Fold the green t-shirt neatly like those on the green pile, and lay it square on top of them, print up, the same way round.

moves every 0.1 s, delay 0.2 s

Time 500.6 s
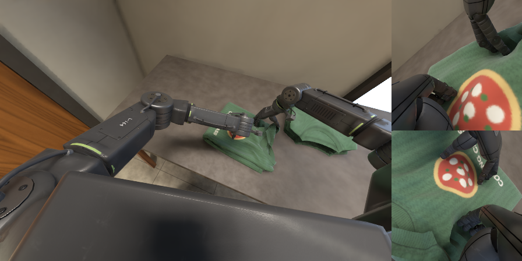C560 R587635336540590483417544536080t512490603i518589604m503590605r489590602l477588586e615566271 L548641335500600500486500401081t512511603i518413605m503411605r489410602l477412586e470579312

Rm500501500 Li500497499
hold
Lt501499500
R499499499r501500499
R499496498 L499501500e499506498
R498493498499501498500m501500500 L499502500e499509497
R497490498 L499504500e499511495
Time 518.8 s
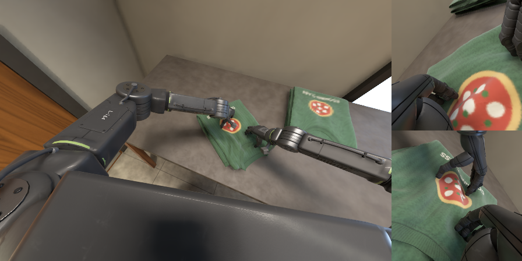C560 R567641319500600500463500593060t512505605i517578605m503577605r489572602l477574592e625568248 L541642347500600500434500425081t513507602i517417606m503411605r489410602l477412586e454574317

R488500496500510499500 L499501503500510500500i500497499
R487500496500510499500 L499500504500510500500
R487500496499510500500 L499500504500510499500
R487500496499510500500 L500499504500510499500i501499500m500500501
R487500496500510500500 L500500503501510499500
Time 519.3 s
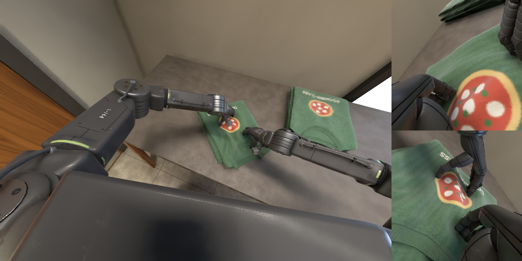C560 R562641317500600501477499597060t512505605i517577605m503577605r489572602l477574592e624572250 L540642349500600499424499435081t513507602i517411604m503410605r489410602l477412586e453572318

R488500496500510500500 L501500503501510500500
R488500496500510500500 L501500502500510500500t499500500
R489500496500510500500 L501500502500510500500
R489500497500510500500e493509511 L501500502500510500500m500500499
R490500497500510500500 L501500502500509499500e505495501
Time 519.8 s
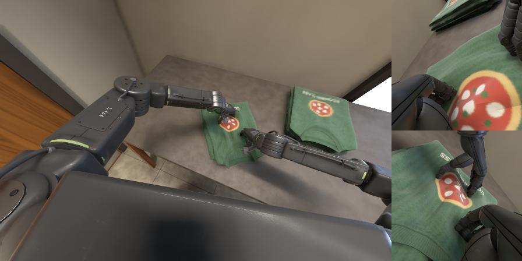C560 R557640316500600500492500600060t512505605i517577605m503577605r489572602l477574592e621576252 L541642350500600500415500448081t513507602i518411604m503410606r489410602l477412586e454570319

R490500497500509500500 L501500501500509499500
R491500497499508500500 L502499501500508499500i500499500
R491500497499507500500 L502500500501508500500
R492500498499507500500 L502500500501507500500
R493500498500506500500 L501500500500506500500
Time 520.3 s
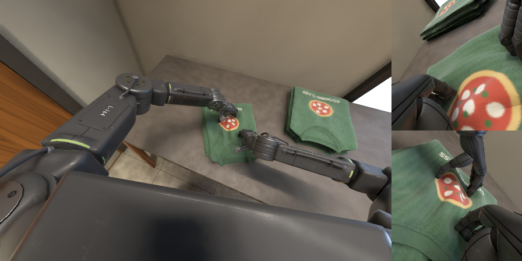C560 R554640315500600500506500600060t512505605i517578605m503577605r489572602l477574592e618580255 L542642351500600500408500460081t513507602i518411604m503410605r489410602l477412586e456568319

R495500499500506500500 L501500500500505500500
R496500499
hold
Li499500500
R499500499
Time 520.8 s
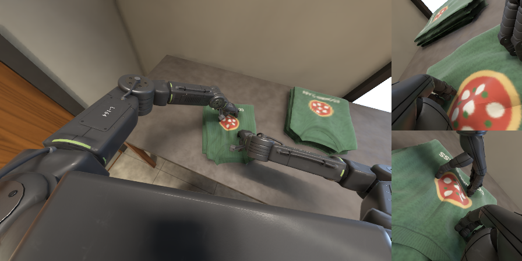C560 R552640314500600500514500599060t512505605i517578605m503577605r489572602l477574592e616583258 L543642351500600500405500467081t513507602i518411604m503410605r489410602l477412586e457569319

hold
hold
hold
Li501500500
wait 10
Li500499499
Lt500499500
hold
Li500501500 B499501499
Li500503501 B495506494
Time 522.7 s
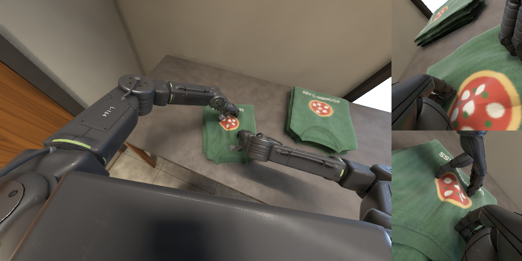C560 R552640314500600500514500599060t512505605i517578605m503577605r489572602l477574592e616583258 L543642351500600500405500467081t513507602i518410603m503410605r489410602l477412586e457569319

Li500504501 B488515484
Li500505502m500500501 B479526473
Li500505502 B471535463
Li500506502 B465543456
L498500497500500499500i500505501 B461547451
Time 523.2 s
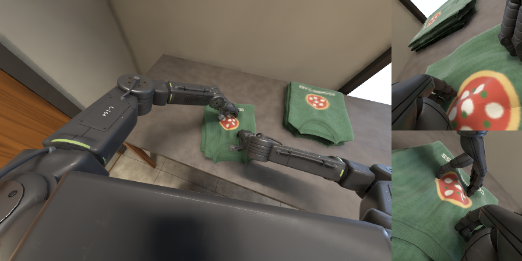C560 R551641314500600500514500599060t512505605i517578605m503578605r489572602l477574592e616583260 L542642351499600500405499467081t512507602i518414605m503410605r489410602l477412586e456569318

L499500499t502500501 B460549450
B462547452
Lt502500500 B466543456
Li500495500 B471536463
Lt502500500i500492499 B478527472
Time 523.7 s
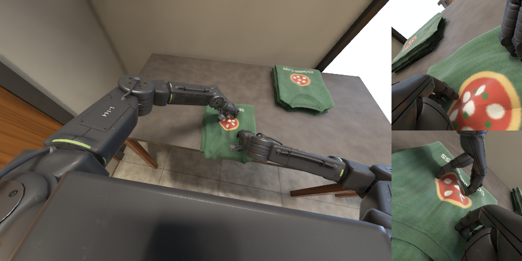C560 R552640315500600500514500599060t512505605i517578605m503577605r489572602l477574592e618583262 L543642352500600500405500468079t513507603i517420606m503410606r489410602l477412586e458569320

Li500493498 B487516483
hold
Rt500494499i500502500m501503500r500509500l500506499
Rt500493499i500503500m501504500
Rt500495500i500504500m500505500 Li500496499
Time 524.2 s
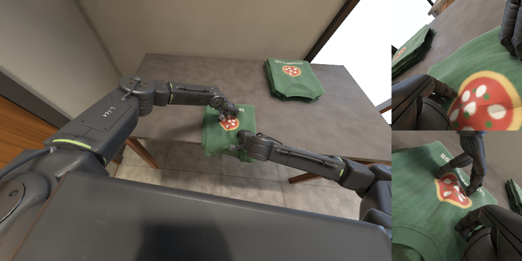C560 R552640315500600500514500599060t512505605i517578605m503577605r489572602l477574592e617583258 L544642352500600500405500468081t514507603i517415605m503410606r489410602l477412586e458570319

Rl500503499 Lt500499500i500495498m500500499
Rm500503500
Li500497499
Li500498499
hold
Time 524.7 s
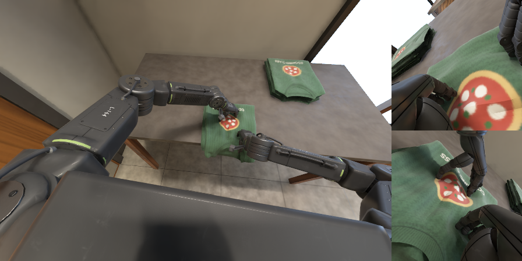C560 R552640314500600500514500599070t512498605i517582605m503581605r489581602l476581589e616583258 L543642351500600500405500468081t514507603i517413605m503411605r489410602l477412586e457569319

Rm500501501 L499500499
hold
Ri501500501
Ri501499501 L499499499
hold
Ri500499500
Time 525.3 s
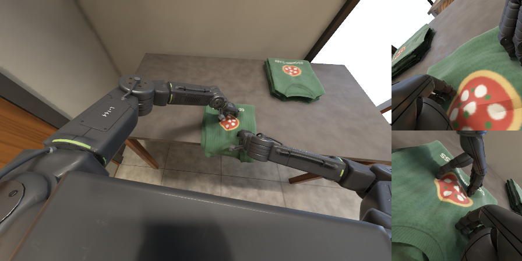C560 R552640314500600500514500599070t512498605i518582606m503581606r489581602l476581589e616583258 L543642351500600500405500468081t514507603i517411604m503411605r489410602l477412586e457569319

Rm500501500
R499500499
Ri500500499m500500499
hold
hold
Ri500499500 Lt500499500
hold
hold
Rm500500501
hold
hold
Ri500499501
hold
Ri500498501
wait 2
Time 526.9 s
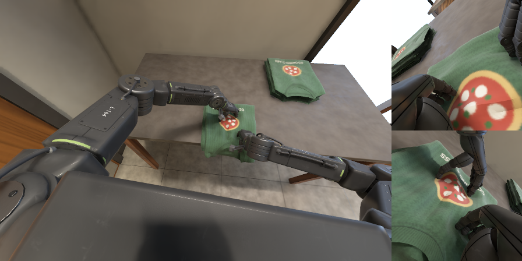C560 R552640314500600500514500599070t512498605i518581606m503581605r489581602l476581589e616583258 L543642351500600500405500467081t514507603i517411604m503411605r489410602l477412586e457569319

hold
Ri500499500
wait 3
Ri500499500 Lt499500500
hold
Rm500500499
hold
Ri500499500
hold
hold
Rm500500501
hold
hold
R499496499t500496500i499502500m500503500r500504500l500503499 L499491499
R499492499t500491499i499506500m500510500r500507500l500507496 L499483499
R499488500i500507499m500511500r500507500 L499476499
R499486500i500508498m500510500r500506500 L499474499t500502501
R499484500i501503499m500503500 L498476498501498499500t500503501
R499484500m500498500 L496480497501495498500
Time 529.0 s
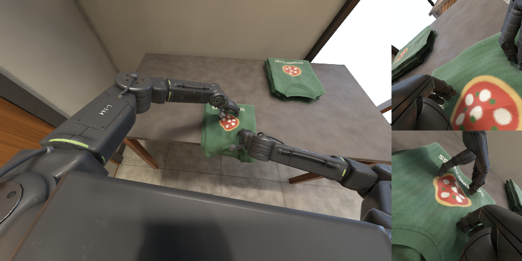C560 R552638314500600500514500599080t512491604i517587605m503589606r489587602l477585587e616582258 L543637351500600500405500467081t513507603i517411604m503411605r489410602l477412586e456567319

R499484499 L490484495502492496500t500501500
R499485499501500500500i500499500 L483486493502491495500e476489502
R500486499503499499500 L476488490503490494500
R501487500506498499500 L471489488503489494500
R503489502508497499500i500501500 L468491486503488494500
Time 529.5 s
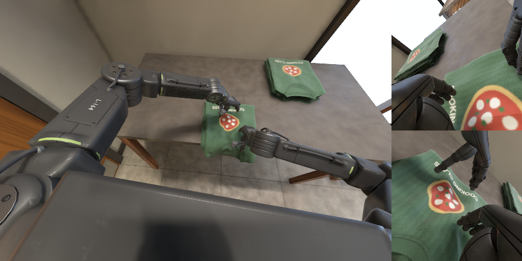C560 R551632314500600500514500599080t512490603i518589604m503590605r489591602l477586587e617580258 L540629350504600502408505460081t513510603i517411604m503411605r489410602l477412586e449561320

R504489504508497499500 L468492484503488494500
R505490505508497499500 L469494484503487494500
R506491506508497499500 L472496484504486494500
R506493507509497499500 L475497484506484494500
R505494507509497499500 L478498484508482494500e478526485
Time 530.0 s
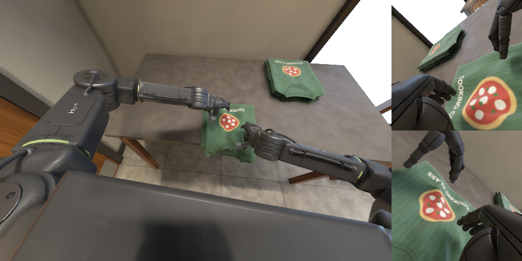C560 R553627316501599511510489599080t512490603i518590604m503590605r489591602l477586587e619578255 L528625345512599509418515445081t513511603i517411604m503411605r489410602l477412586e431566317

R504496506510497499500 L480498485509481494500e483526485
R503497505512497499500 L481499485509480494500e488525486
R503497504512498499500 L482499486509481494500
R503498504512498499500 L483499486508481494500
R502498504512498500500 L485500487508483494500
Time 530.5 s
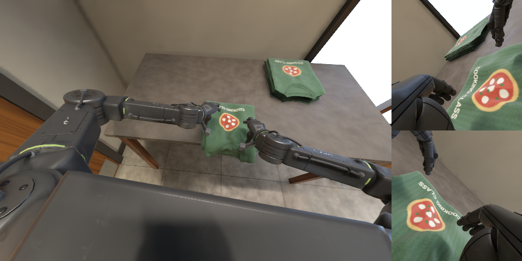C560 R556624320501597525505475597080t512490603i518589604m503590605r489591602l477586587e621577252 L518623339517595524438530428081t513511603i517411604m503411605r489410602l477412586e421576311

R503499505511499500500 L487501488507483495500
R503499504510499500500 L489502488507485496500
R503500503509499499500 L491501488506486496500e502541472
R501500502509498499500 L492502489506488497500e502557455
R500500501507498499500 L491502491505489497500e502560446
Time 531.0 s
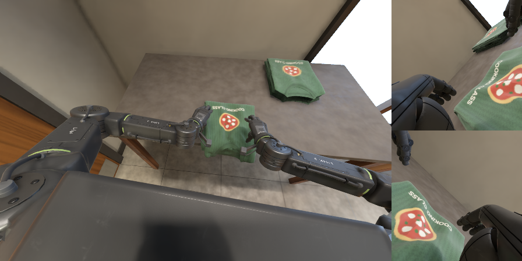C560 R557623323501591541503459591080t512490603i518589604m503590605r489591602l477586587e622578248 L512623334517590540462544419081t513511603i517411604m503411605r489410602l477412586e420586305

R499499501505499500500 L492502494e503540460
L495502497502496500500
hold
hold
hold
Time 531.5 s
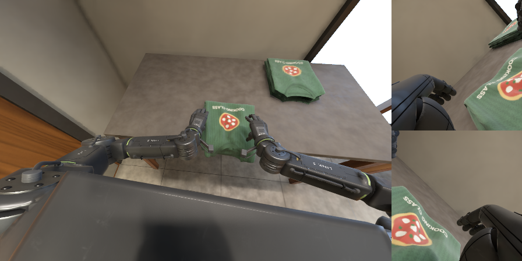C560 R558623324501587550501450587080t512490603i518589604m503590605r489591602l477586587e622579247 L509623331515587548475550417081t513511603i517411604m503411605r489410602l477412586e420604289

hold
hold
B497499501
B487494502
R500499498 B473488505
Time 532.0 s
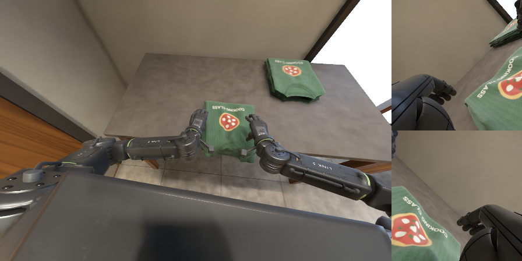C560 R558623324501587550501450587080t512490603i518589604m503590605r489591602l477586587e622579247 L509623331514587548475550417081t513511603i517411604m503411605r489410602l477412586e421605288

B460483507
B450480509
B445477510
B446477510
B451479509
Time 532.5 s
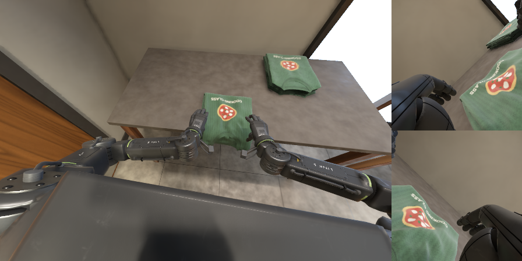C560 R558623323501587550501450587080t512490603i518589604m503590605r489591602l477586587e622578248 L509623331514587548475550417081t513511603i517411604m503411605r489410602l477412586e420605291

B459483507
B470487505
B485494503
hold
hold
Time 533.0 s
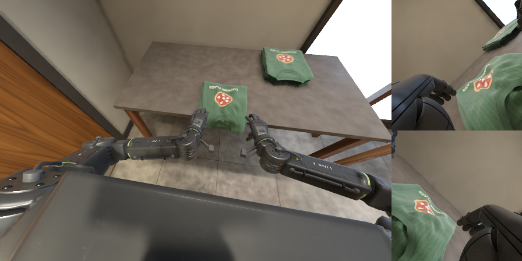C560 R558623325501586550501450586080t512490603i518589604m503590605r489591602l477586587e621579249 L509623332514586548475550417081t513511603i517411604m503411605r489410602l477412586e420605291

hold
hold
hold
hold
hold
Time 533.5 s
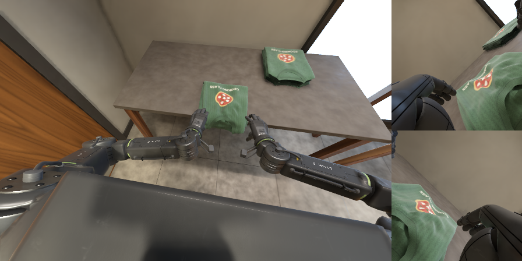C560 R558623324501587550501450587080t512490603i518589604m503590605r489591602l477586587e622579246 L509623331514587548475550417081t513511603i517411604m503411605r489410602l477412586e421605288

hold
hold
hold
R502499502501498500500 L498499503501502500500
R505500506501497500500 L495500509501504499500e491498497
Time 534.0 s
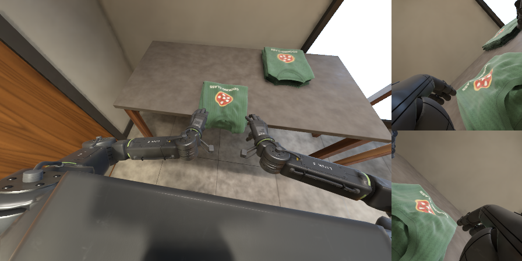C560 R558623324501587550501450587080t512490603i518589604m503590605r489591602l477586587e622579246 L509623331514587548475550417081t513511603i517411604m503411605r489410602l477412586e421605288

R508500510502495500500 L493500514502505499500e487498493
R509500511502494500500 L492501515502506499500e485496494
R510501512503493501500 L492501516503507498500
R510502514503493501500 L491503517503508498500
R511503515504492501500 L491503519503508498500
